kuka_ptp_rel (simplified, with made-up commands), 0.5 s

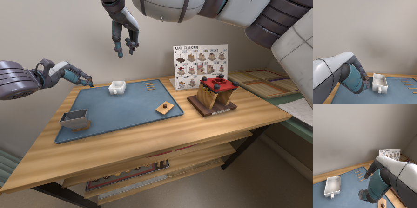R joints 147 19 -85 94 70 -103 115, 793 71 290, 17 20 -97, 76 -64 0, 26, tips 21 26 153, 22 90 155, 9 54 93. L joints 128 76 -88 125 36 -46 105, 778 281 165, 51 -48 -72, -85 -40 -34, 4, tips 22 -42 153, 24 -76 155, 9 -56 78. Torso joints 279. Camera 264 -9 399, 78 -8 -62, -11 -99 0

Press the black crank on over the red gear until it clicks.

R: GRIP(26.3)
L: PTP_REL {A1 -2.72, A2 -3.27, A3 1.15, A4 4.60, A5 -14.85, A6 -9.57, A7 7.07}
L: GRIP(0.0)
